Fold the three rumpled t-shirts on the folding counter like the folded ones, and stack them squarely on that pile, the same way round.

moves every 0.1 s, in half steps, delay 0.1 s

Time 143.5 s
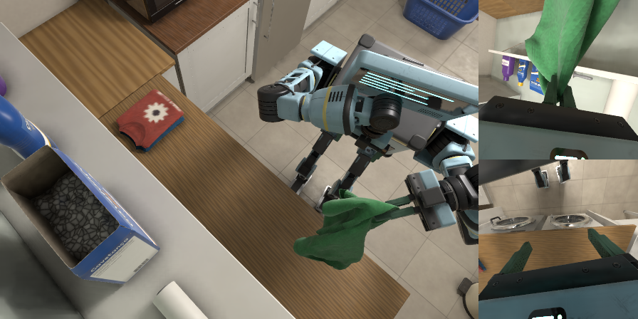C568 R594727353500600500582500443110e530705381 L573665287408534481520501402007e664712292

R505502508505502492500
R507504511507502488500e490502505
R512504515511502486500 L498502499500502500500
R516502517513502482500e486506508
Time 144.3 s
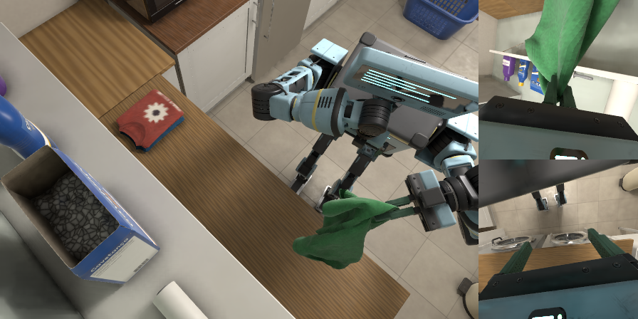C568 R599727359522597514579491439110e525708383 L573665287408534482519501402007e664712291

R525482527528512463500e473520516
R525468527529514461500e473514521
R524464526534516457500e470522521
R522454521536518454500e469524523
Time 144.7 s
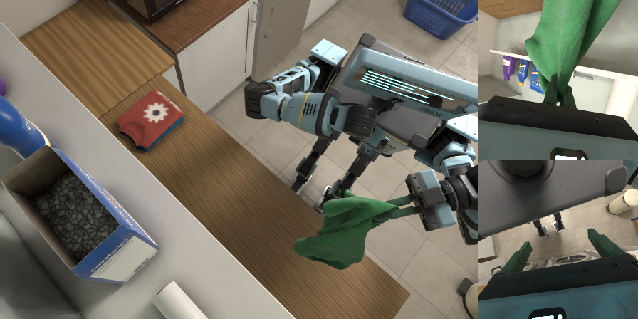C568 R604723365547583529570485430110e520711387 L573665287408534482519501402007e664712292

R519444514538520453500e469524523
R513434506541524453500e467526527
R505426496545526450500e468526529
R495422485548528450500e468530532 Le496506500
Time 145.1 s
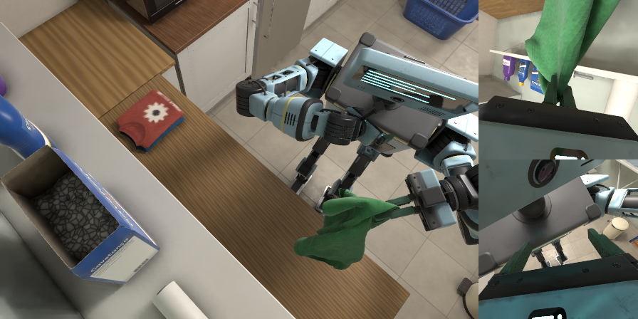C568 R608711368576552539553486416110e513716392 L573664288408534482519500402007e664711292

R484418476549528451500e470528533
R477416469554528451500e473526533
R470414465556524452500e476518535
R462426455559522454500e478522531
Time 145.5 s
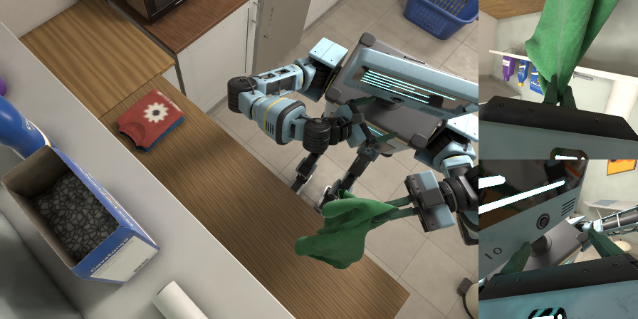C568 R605693363595506532532505405110e507721399 L573665287408534482519500402007e664712292

R451430446559522454500e480520532
R440440437562522456500e480522532 L499504497e493506500
R432450432564520457500e482520533
R424464425565520456500e482520533
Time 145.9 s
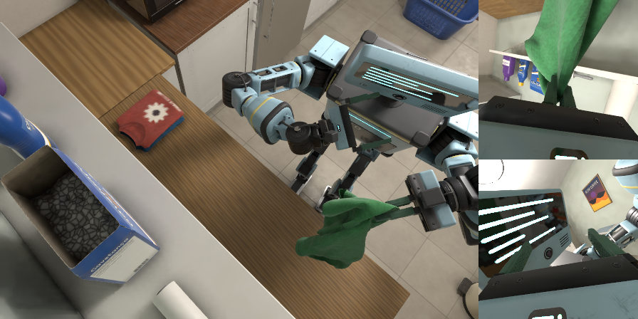C568 R595678352593465509523539411110e502725406 L573665287408534482519501402007e664712291

R418476423564518457500e484514537
R411502416569516458500e483522534
R411508423568514460500e487512536
R409536422570512459500e485524535
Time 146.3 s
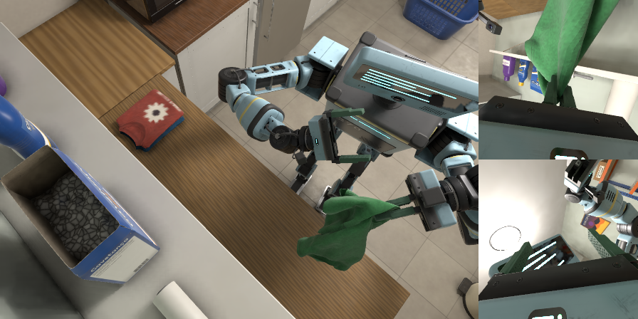C568 R578673335578443474530570435110e499728413 L573664288407533482519500402007e664711292

R414536434565510460500e488514538
R416562438568508460500e489518536
R423564450564506462500
R429580456564504462500e492516532
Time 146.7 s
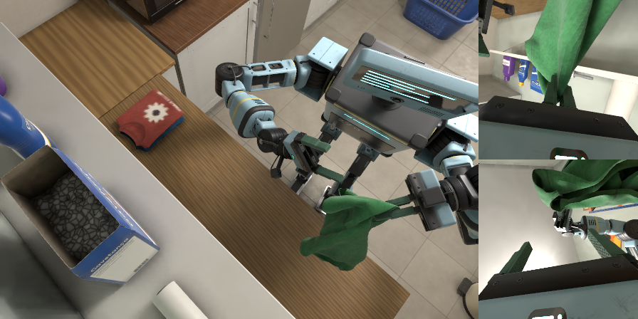C568 R560682320558445439550583473110e496732421 L573664288408534482519500402007e663712292

R438580466558502463500
R448582477555500464500
R456582487553500464500
R462584493551498468500
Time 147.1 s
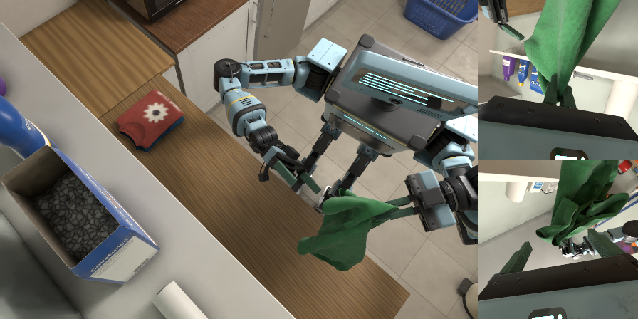C568 R546700312544465418571570508110e494736427 L573665287408534482519501402007e663712292

R469578500547496470500
R475576506543496468500
R484566511540496470500e500502526
R490558515536494473500e501506522
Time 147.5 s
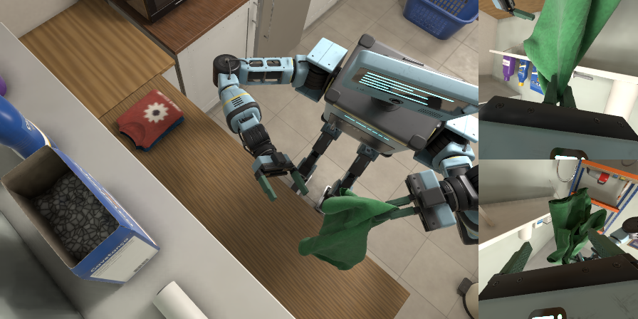C568 R540717312541486410584544531110e493737434 L573665287408534482519501402007e663712292

R495552516532494475500
R498554515528494477500
R499536516523494481500
R500532514521494482500e500500512
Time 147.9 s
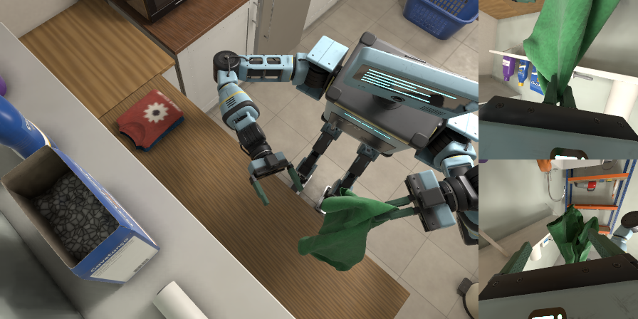C568 R538729315543500410589519542110e493739438 L573665287408534482519501402007e664712291

R502524513516496486500
R501518510514498490500
R502512508510498492500
R501508506
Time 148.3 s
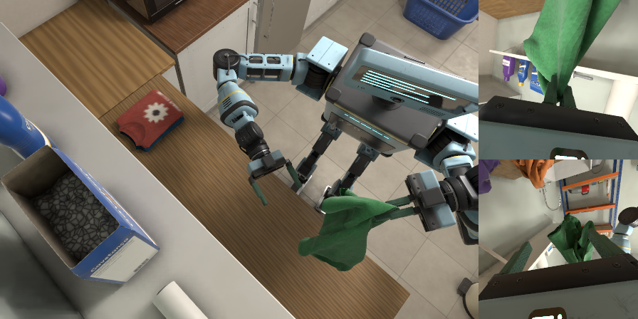C568 R538735318546507412588503547110e493739441 L573665287408534482519501402007e663712292

hold
R500500500500500500500
hold
hold
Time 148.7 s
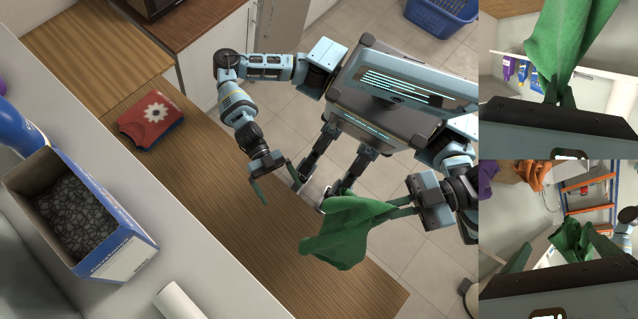C568 R538736319547508412588500547110e493739441 L573665287408534482519501402007e663712292

hold
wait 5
R515494498500498500496
R535488496498496499488
R556484490497494498500
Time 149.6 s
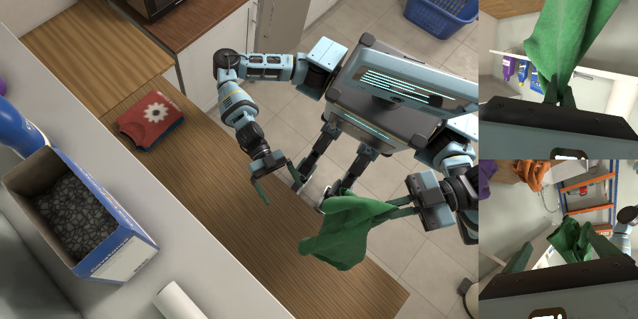C568 R541735318548508413588500548099e493739441 L573665287408534482519501402007e663712292

R571482485497492498492
R571480481498490496500
R569478477498490496492
R566480473497492498500
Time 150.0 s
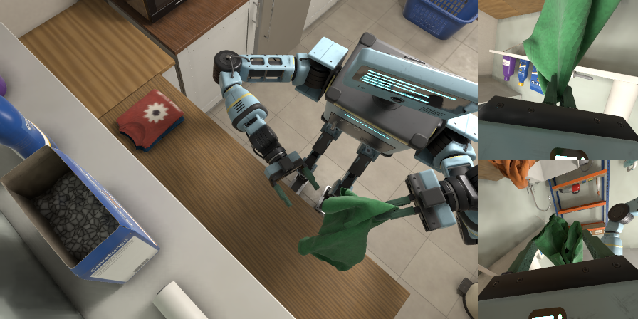C568 R555731315553505416585499553083e494733433 L573665287408534482519501402007e663712292

R566482470497492498492
R564486469497492498500
R562488465497492498494
R558488463497492498500
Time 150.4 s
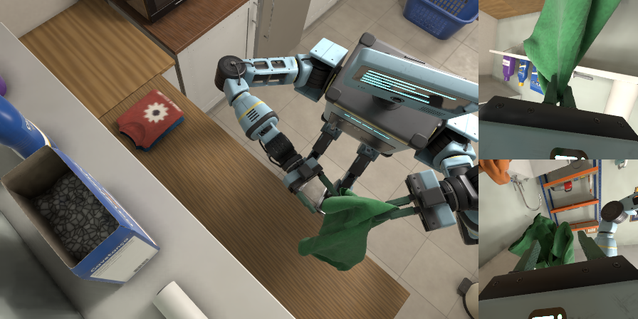C568 R569727309558502419581500558068e497725421 L573665287408534482519501402007e663712292

R559490461497492498500
R552492457
R548492452500500500497e532472440
R545494446500500500500
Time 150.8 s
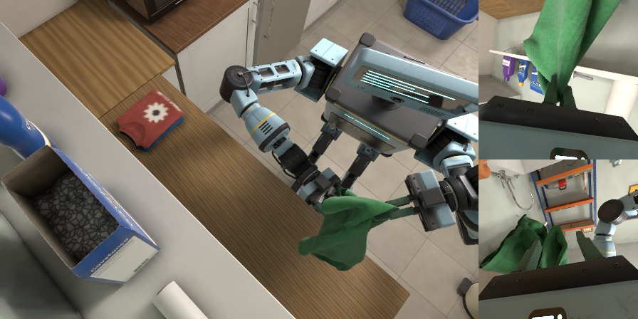C568 R581725300562500422578500562065e502722408 L573665287408534482519501402007e663712292

R542496444
R532496452
R522500464
R509500482
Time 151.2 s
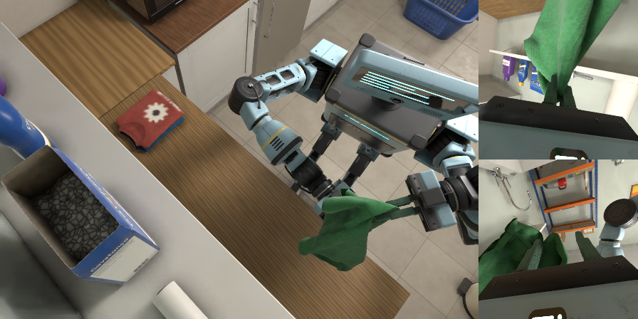C568 R590724289562500422578500562065e510719395 L573665287408534482519501402007e663712292

R501500494500500500503
hold
R500500500500500500460
R500500500500500500460
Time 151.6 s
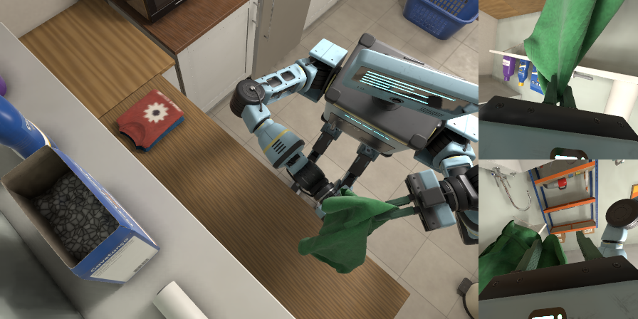C568 R590724288562500422578500562068e511720393 L573665287408534482519501402007e663712292

R500500500500500500460
R499500502500500500460
R499500502500500500465
hold
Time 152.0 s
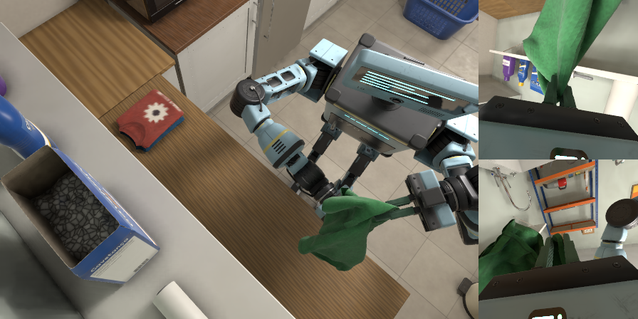C568 R590724288562500422578500562013e511720393 L573665287408534482519501402007e663712292

hold
hold
hold
hold
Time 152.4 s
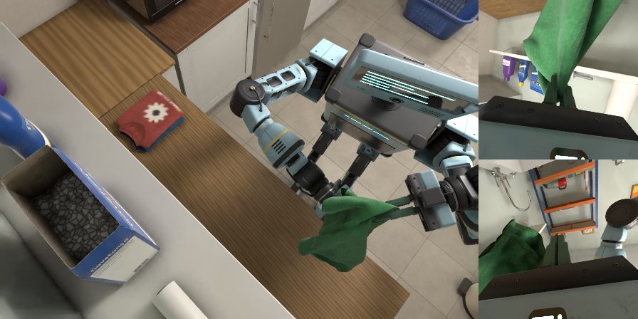C568 R590724288562500422578500562002e511720393 L573665287408534482519501402007e663712292

hold
hold
hold
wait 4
R490486505499504506500 L501506498499500497500
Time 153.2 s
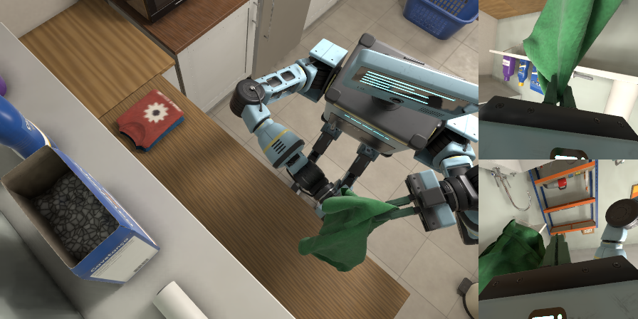C568 R590724288562500422578500562002e511720393 L573665287408534482519501402007e663712292

R476470511497508512500 L502514497500500493500
R462452519497512520500 L502520497503500488500
R450444523497514524500 L503526495502500485500
R444434526495514527500 L503530495503502483500
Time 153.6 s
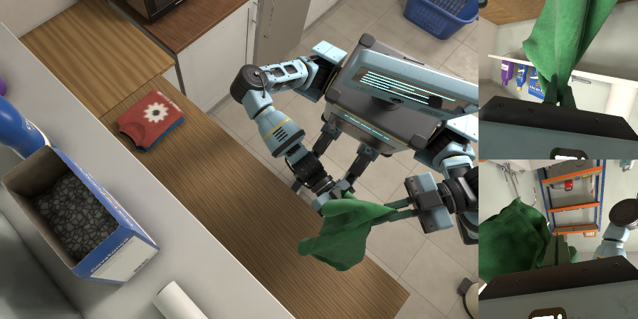C568 R584717290557504418582510557002e512709399 L573668286410540482520501402007e663712292

R446436526495514527500 L503532492503502483500
R445434525495516527500 L503532492503500483500
R446438526498516527500 L503530495501500484500
R452442524497514524500 L503524495501500487500
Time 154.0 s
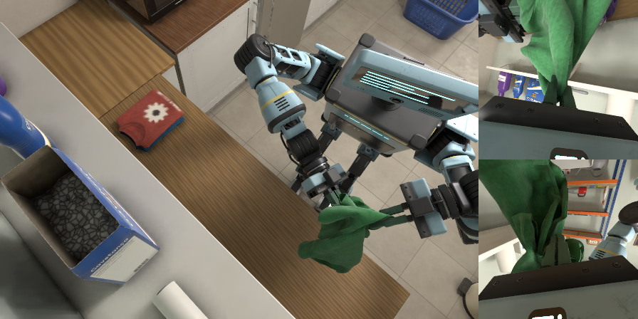C568 R572703296546511412583528547002e516693413 L574675285416551484519501402007e662712292

R460450520496512521500 L503520495503500488500
R462456516496510518500 L501522494503500488500
R462454516496510518500 L501522494500500488500
R461454518497512520500 L503520495500500488500
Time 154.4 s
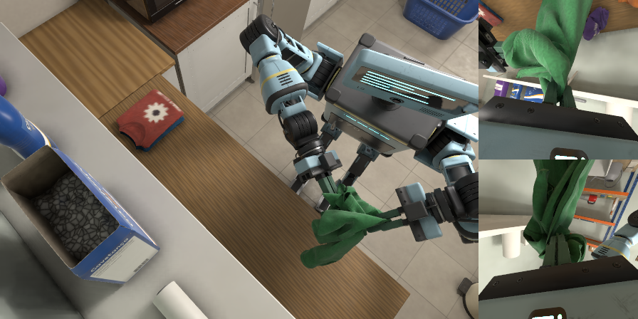C568 R563693300537515408581542539002e520684423 L575680284421559484520500402007e661711292

R457452520497512520500 L503520495502502489500
R451444522496512521500e478514520 L503524495503502488500
R451442522495512523500e477520514 L503528492502500485500
R456450517495512520500e483516508 L503524495501500487500
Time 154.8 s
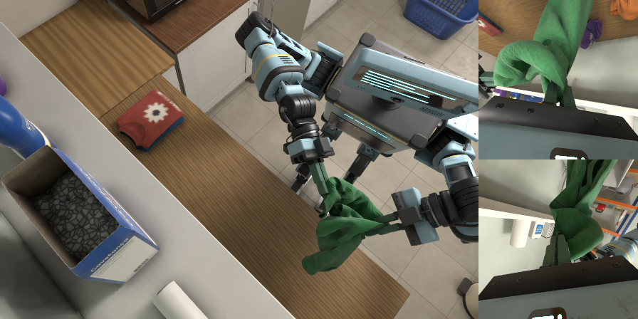C568 R554681305526517405577556531002e516686428 L575685283426566486519500402007e661711293

R468466513498510515500e488514504 L502520497502500489540
R486478508 L501506498500500496540
R496496502498502503500 L501502498501500498540
L501500498500500500538
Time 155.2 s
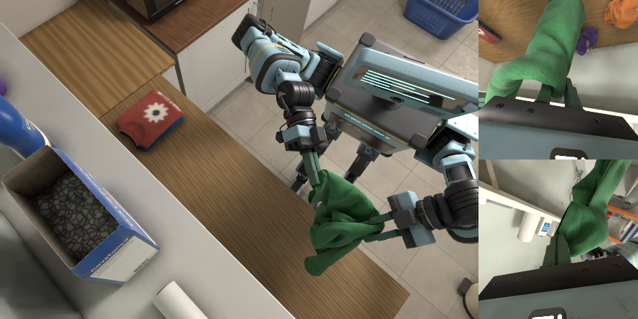C568 R548675307519518403573563526002e514689429 L576688282431571486519500402029e660711293

hold
hold
hold
hold
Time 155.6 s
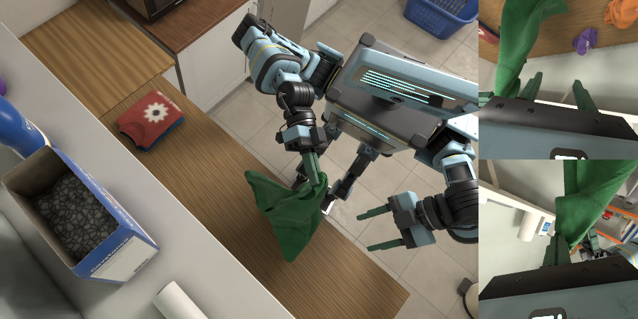C568 R548675307519517403573564525002e514689430 L576688282431571486519500402060e660711293

hold
R493484503501500506500e497506493 L518500494501504503503
R486464508502502513500e494510487 L541502488500508507510
R480446509501504522500e494508482 L565508479500514512500
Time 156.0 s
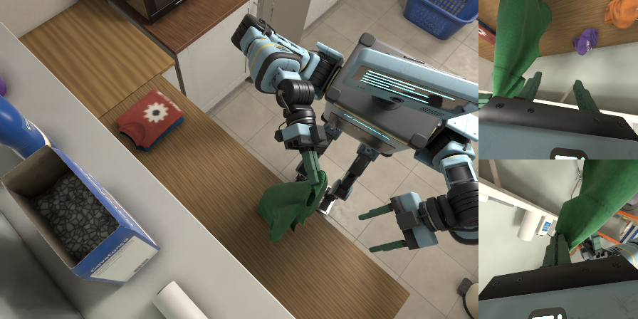C568 R547673307518518403571566525002e513689429 L578688281430570488517500402069e661712292

R478436510499506528500e500504477 L577512475499518513506
R475436510498506529500e504502474 L573520477500520514500
R474440512500506531500e505500473 L558524482499520516504e562556480
R474446512500506526500e509496475 L534524491500518519500
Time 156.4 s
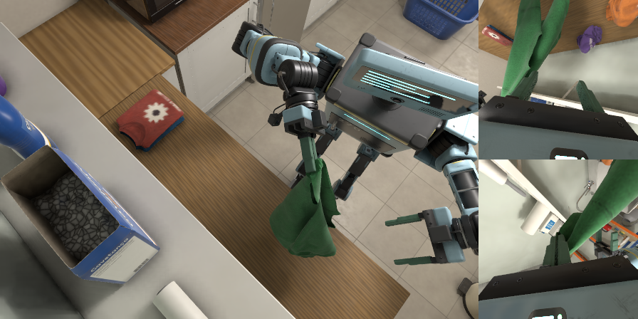C568 R542660310511520403557579523002e513691424 L593692276421562497504501400080e674722287

R478454510501506524500e511494479 L515528498502516520500
R479462508502504523500e512496477 L502536501503516521500
R483460508502502520500e512494477 L498536503503514525500
R483464508503502518500e512496477 L496548502505512529500
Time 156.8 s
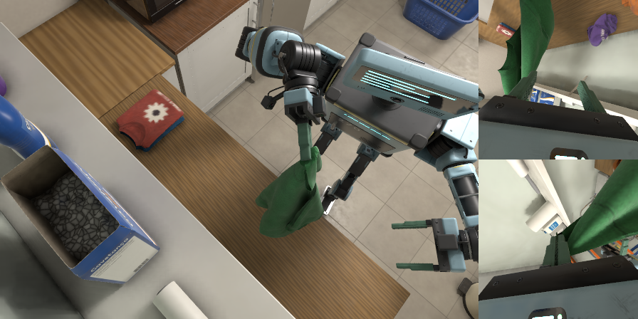C568 R537650312504523403543587522002e515690419 L596698276413549507492501400080e683734284

R486464508503504518500e515492476 L496550502505510529500
R484470507503504518500 L496560502505510526500
R485474505503502518500e513494480 L496562502505512526500
R486476508503502518500 L492572502505512529500
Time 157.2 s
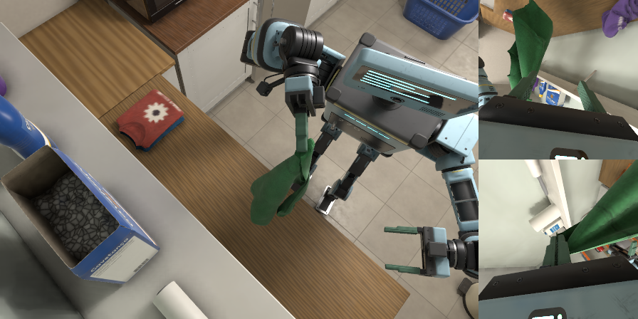C568 R533643313499525403531592523002e519688415 L596710277406529515484501401080e690753285

R488484504503502518500e511496486 L490572501504510528500
R491488504502502515500 L492564502503508521500
R493492503501502510500 L496546502502508515500
Re501500494 L499524502501504510500
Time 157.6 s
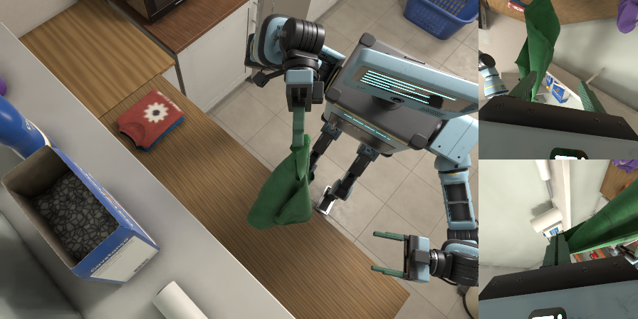C568 R531640314495527404520595525002e521687411 L594724277403511522477500403080e693772290

hold
L497500501
hold
hold
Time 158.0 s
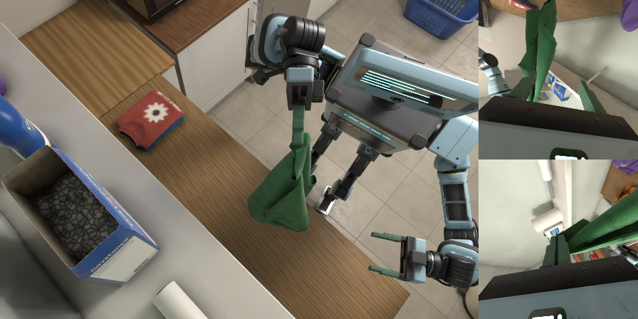C568 R531639314494526404520595525002e521687411 L594726277403508524476500403080e693776292

hold
hold
hold
hold
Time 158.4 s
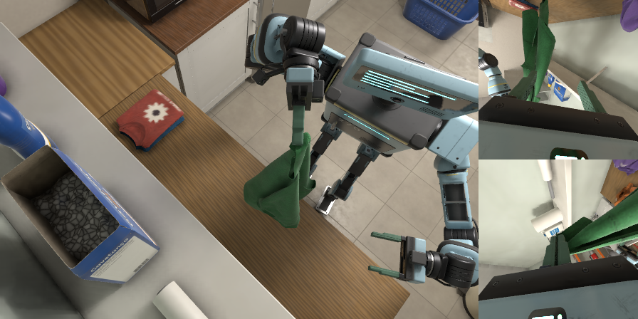C568 R531640314494526404520595525002e521687411 L594726277403508524476500403080e693776292

hold
hold
hold
hold
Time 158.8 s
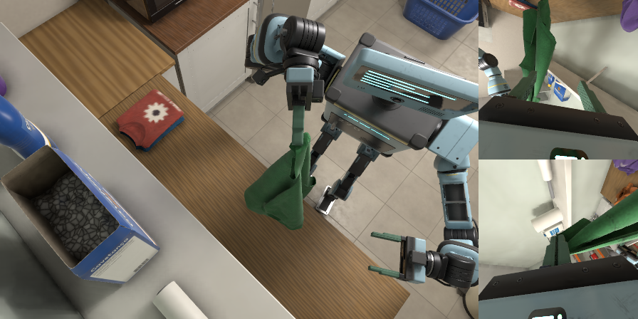C568 R531640314494526404520595525002e521687411 L594726277403508524476500403080e693776292

hold
hold
hold
hold
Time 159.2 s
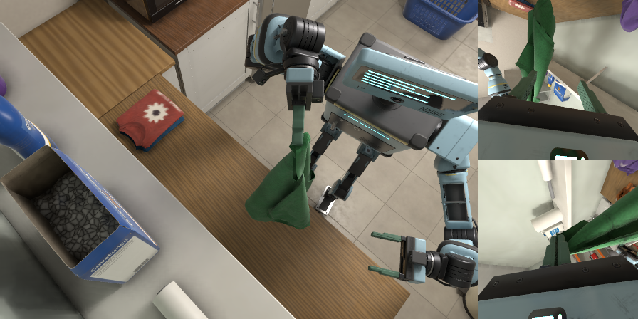C568 R531640314494526404520595525002e521687411 L594726277403508524476500403080e693776292

hold
hold
hold
hold
